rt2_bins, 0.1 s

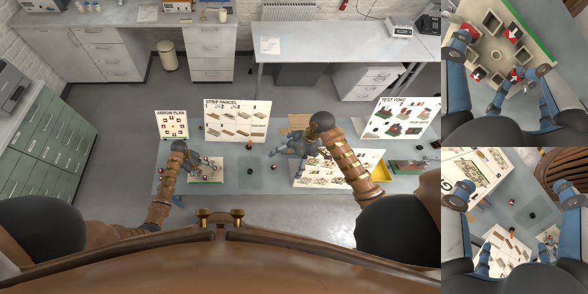R 461 -365 296, 0 0 -100, 0 100 0, 195, tips 0 -110 179, 109 0 179, 0 109 179, -109 0 179. L 487 159 44, -1 -15 -99, -100 1 1, 18, tips 0 19 178, 116 0 177, 0 -19 178, -116 0 177. Base. Head 0 63. Camera 98 -2 1105, 45 0 -89, 0 -100 0

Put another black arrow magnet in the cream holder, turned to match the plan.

0 128 128 128 128 128 128 0 128 128 128 128 128 128 128 128 128 128 128 128 128 128 128 128 128 128 251 128 139 136 128 128 128 127 112 142 128 128 128 128 128 128 128 128
